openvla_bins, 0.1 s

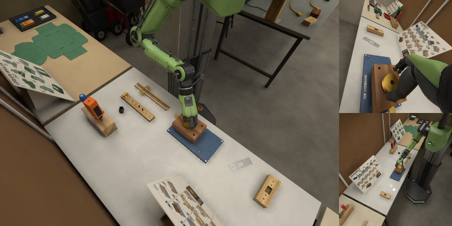R 93 27 802, 0 54 84, 20 82 -53, 68, tips 15 5 124, 24 88 125, 6 89 125, -10 40 66. Base. Camera 806, 1 -54 -84

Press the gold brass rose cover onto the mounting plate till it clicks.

128 128 128 128 128 128 120 128 128 128 128 128 128 128 128 128 128 128 128 128 128 128
